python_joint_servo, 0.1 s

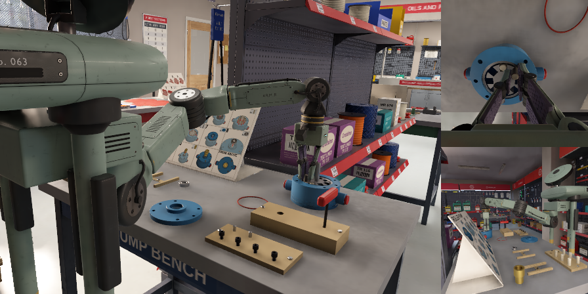R joints -22 113 87 75 -111 -98 -55, 777 -181 90, 0 0 -100, 0 100 0, 11. Torso joints 594. Base. Camera -161 -561 399, 78 58 -24, 61 -79 3
arm.servo_j([-0.383, 1.964, 1.522, 1.313, -1.937, -1.711, -0.963])
arm.gripper.move(0.011)
torso.move(0.594)
base.move(0.000, 0.000, 0.000)

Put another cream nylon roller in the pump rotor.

arm.servo_j([-0.386, 1.957, 1.524, 1.322, -1.932, -1.705, -0.967])
arm.gripper.move(0.000)
